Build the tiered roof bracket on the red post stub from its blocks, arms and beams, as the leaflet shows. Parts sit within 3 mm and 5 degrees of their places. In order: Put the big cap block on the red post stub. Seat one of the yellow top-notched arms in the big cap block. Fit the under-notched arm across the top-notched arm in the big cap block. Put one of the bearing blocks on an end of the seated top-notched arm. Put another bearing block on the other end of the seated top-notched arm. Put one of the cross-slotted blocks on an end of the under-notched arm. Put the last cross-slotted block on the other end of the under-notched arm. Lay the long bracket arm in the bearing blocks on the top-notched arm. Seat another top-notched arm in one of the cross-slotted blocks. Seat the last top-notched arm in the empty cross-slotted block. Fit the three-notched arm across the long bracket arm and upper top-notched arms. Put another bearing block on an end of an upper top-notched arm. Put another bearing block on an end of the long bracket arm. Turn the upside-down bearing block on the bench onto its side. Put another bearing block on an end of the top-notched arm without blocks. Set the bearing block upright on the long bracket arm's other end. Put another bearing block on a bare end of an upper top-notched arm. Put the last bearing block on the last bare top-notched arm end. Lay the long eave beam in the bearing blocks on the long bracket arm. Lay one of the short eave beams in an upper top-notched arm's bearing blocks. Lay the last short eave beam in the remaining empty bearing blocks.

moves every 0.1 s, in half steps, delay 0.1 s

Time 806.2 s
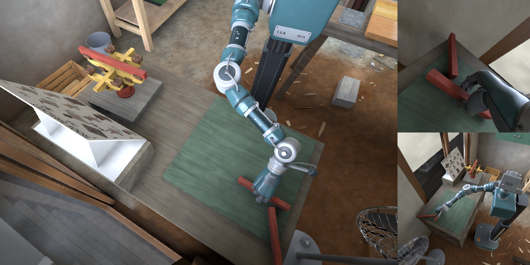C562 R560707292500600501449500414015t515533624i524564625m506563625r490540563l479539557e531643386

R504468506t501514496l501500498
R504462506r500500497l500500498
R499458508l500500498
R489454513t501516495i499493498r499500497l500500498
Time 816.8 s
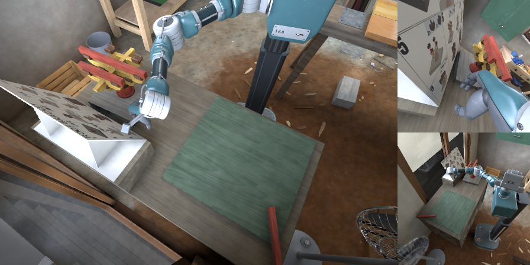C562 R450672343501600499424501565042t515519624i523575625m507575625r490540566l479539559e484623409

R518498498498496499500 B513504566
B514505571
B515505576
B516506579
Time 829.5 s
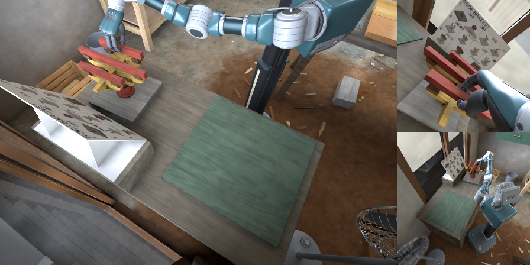C562 R416652429496600495459494409015t515531624i522561625m506561626r490543556l478542551e502634445

R504504500e488504474
R504506500e488500474
R504506500e487494478
R504508501
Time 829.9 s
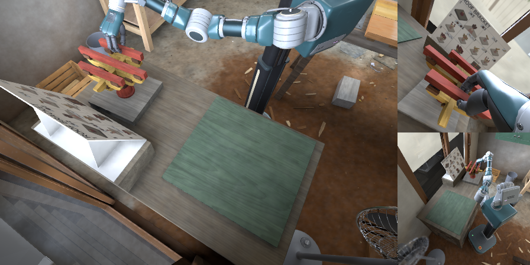C562 R416653429494600496458494410015t515531625i522561625m506561626r490543556l478542551e502637443

R506508502
R505508504
hold
hold
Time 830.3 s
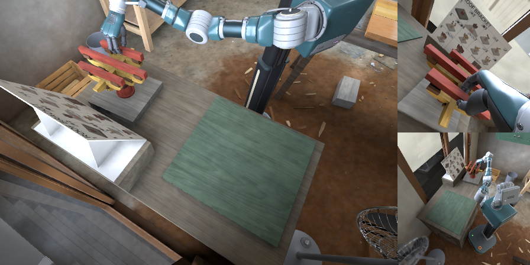C562 R417654429495600496458494410015t515531625i522561625m506561625r490543556l478542551e502638443

hold
hold
R504496501
R503492503
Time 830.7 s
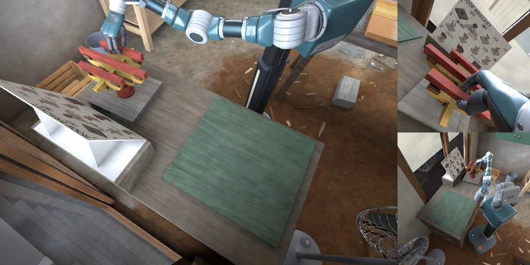C562 R417654429495600496458494410015t515531625i522561625m506561626r490543556l478542551e502637443

R503492503500500500500
R506494502
R506496502
R504498501
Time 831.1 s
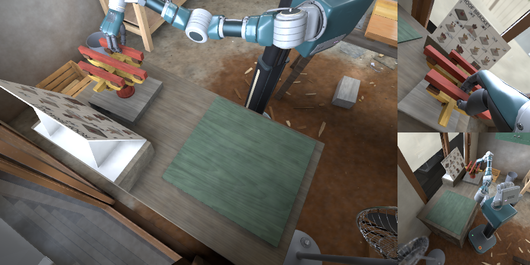C562 R417653429495600496458494410015t515531625i522561625m506561626r490543556l478542551e502637443

hold
hold
hold
hold
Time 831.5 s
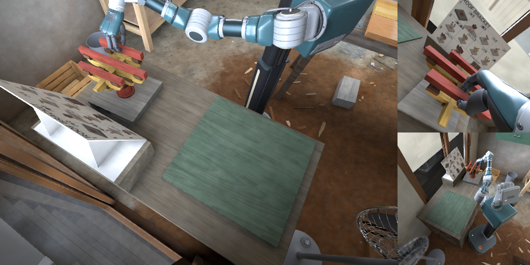C562 R417652429495600496458494410015t515531625i522561625m506561626r490543556l478542551e502636443

hold
R504500501505498498500
R501502503510498495500
R501504503508498497500
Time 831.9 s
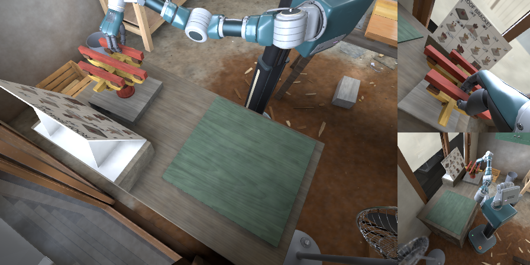C562 R416653429497600500459499409015t515531625i522561625m506561626r490543556l478542551e501635443

R504504501
R504506500
R504508501
R504506501
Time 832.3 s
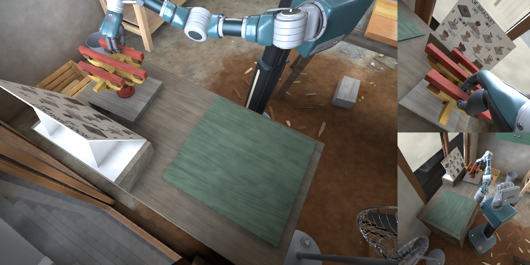C562 R416654429497600501459500409015t515531625i522561625m506561626r490543556l478542551e501635442

hold
hold
hold
hold
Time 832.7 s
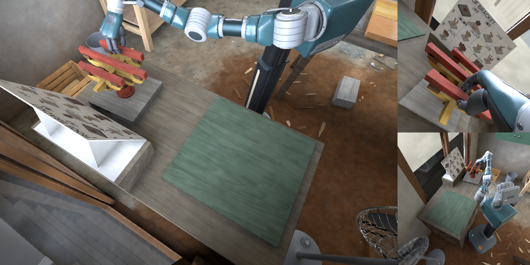C562 R416654429497600501459500409015t515531625i522561625m506561626r490543556l478542551e501635442

R504504500499502502500
R505508498
R504506500499502502500t500517494i500493498m500491496
hold
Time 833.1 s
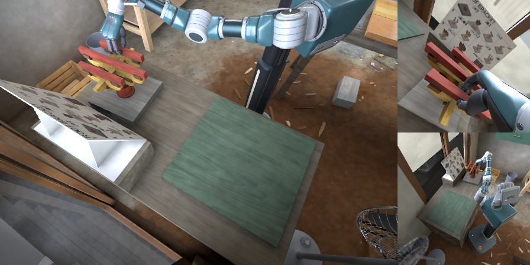C562 R416655429496600501458500409015t515531625i523561625m506561625r490543556l478542551e502637442

hold
hold
hold
hold
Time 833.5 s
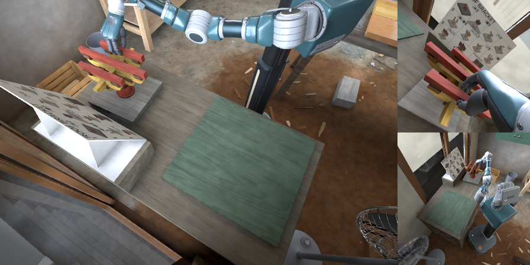C562 R416655429496600501458499409015t514531624i523561625m507561626r490543556l478542551e502637442

Rt500508498i499496499m500495498
R503502503t501500500i500500501m500499500
Rt500499500i500501500m500501500
R504500501t500499500i500502500m500502500
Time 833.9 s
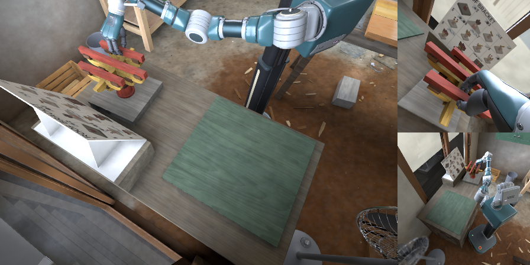C562 R416655429496600501458499409018t515529625i523562626m507562626r490543556l478542551e502637442

R504498501t500499499i500502499m500502499
R504494501t500498500i500503500m500503500
R504470500t500493500i500509500m500509500r500499504l500499503
R505446498t500493500m500509500
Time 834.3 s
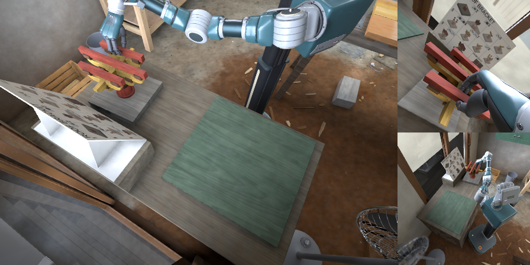C562 R416653429496600501458499409025t515526624i523566625m507566626r490543557l478542551e501635442

R509444488500498500500t500495500r500498507l501498506
R514456473500496500500l500499503
R528468438500490500500r500501503l500500503
R542472407500484500500m499500500r500500502l500500502
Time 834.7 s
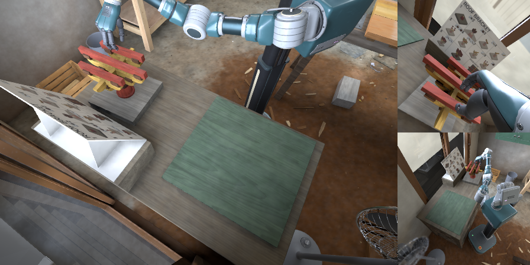C562 R419642422496600501461500408036t515521624i523572625m507573625r490541563l478540557e500633440

R548478390500480500500r500500502
R550482384498480499500
R551488382498480499500r500499501l501500501
R551492382498478499500r500499501
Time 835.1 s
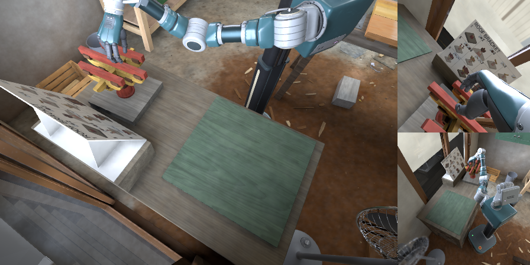C562 R429638396495600501475500403036t515521624i523572625m506573625r490541565l478540558e498641430

R551494382498478499500e489508449
R551496382498480499500l500499501e491496467
R554500386498480499500e490488475
R555502384498478499500e488486463
